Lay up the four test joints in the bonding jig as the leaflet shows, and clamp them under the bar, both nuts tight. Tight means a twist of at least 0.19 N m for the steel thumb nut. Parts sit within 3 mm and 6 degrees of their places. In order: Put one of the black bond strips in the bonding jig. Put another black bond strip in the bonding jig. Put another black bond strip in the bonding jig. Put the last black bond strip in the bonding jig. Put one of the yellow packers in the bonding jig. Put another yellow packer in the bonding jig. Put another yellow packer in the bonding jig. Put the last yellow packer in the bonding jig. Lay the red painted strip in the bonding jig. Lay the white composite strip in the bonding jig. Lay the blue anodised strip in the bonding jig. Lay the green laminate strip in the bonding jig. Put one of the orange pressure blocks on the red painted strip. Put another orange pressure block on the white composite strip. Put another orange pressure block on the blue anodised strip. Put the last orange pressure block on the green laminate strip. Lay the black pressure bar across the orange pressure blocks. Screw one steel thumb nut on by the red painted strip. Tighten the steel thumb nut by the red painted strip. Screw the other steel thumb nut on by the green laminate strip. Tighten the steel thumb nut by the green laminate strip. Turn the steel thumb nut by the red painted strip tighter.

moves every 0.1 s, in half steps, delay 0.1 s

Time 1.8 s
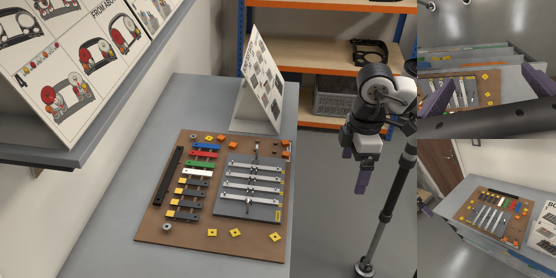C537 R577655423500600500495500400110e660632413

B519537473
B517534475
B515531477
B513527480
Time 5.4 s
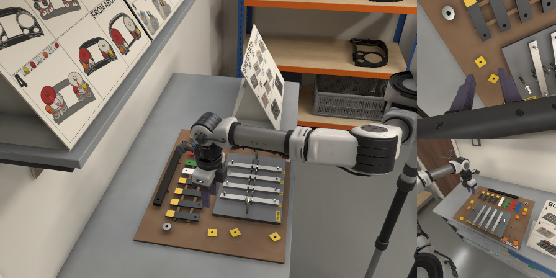C537 R496698447501600500534500594038e579629413

R445572535
R462562521
R483546509
R496524500500500502500
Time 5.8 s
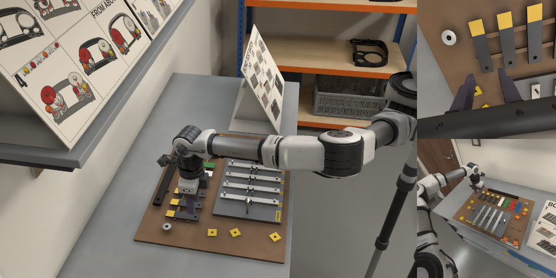C537 R485712453501600500520500598038e567638420

hold
hold
hold
R500514502
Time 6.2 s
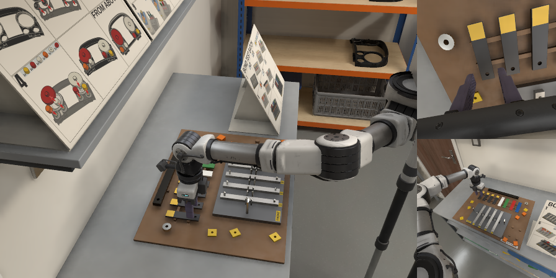C537 R484716453500600500519500598038e567639420

R502530504
R502534502
R500526500
R500518500
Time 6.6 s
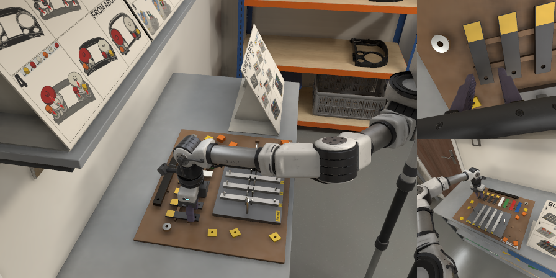C537 R484720454500600500520500598038e566642420

R502510498
hold
hold
R500502500500500500477
